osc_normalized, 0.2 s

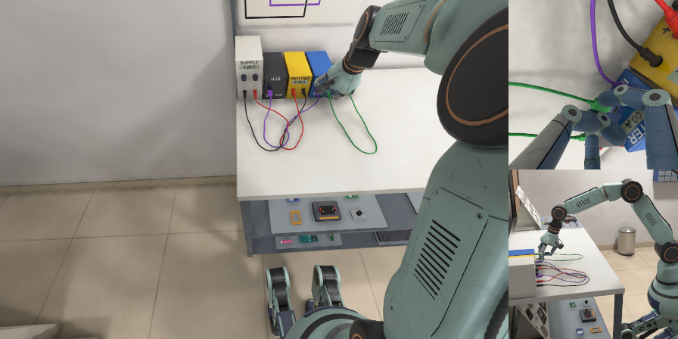R 613 -75 29, 37 2 -93, 93 -2 37, 25, tips 0 28 102, 15 7 132, -15 6 132. Base. Camera 74 205 451, 55 -4 -84, -7 -100 0

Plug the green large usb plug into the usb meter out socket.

[0.021, -0.008, -0.005, 0.015, 0.009, -0.001, 0.87, 0.000, -0.002, -0.007, 0.000, 0.000, 0.000, 0.000, 0.000, 0.000, 0.000, 0.000, 0.000]
